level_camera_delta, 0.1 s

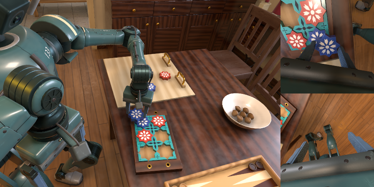R -136 411 211, 0 100 0, -42 0 -91, 110. L 33 623 548, 0 100 1, -97 -1 23, 62. Base. Camera 701, 5 68 73, 100 -8 0

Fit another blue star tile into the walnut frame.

R500500500500500500500 L520500435499502499492 B500500500
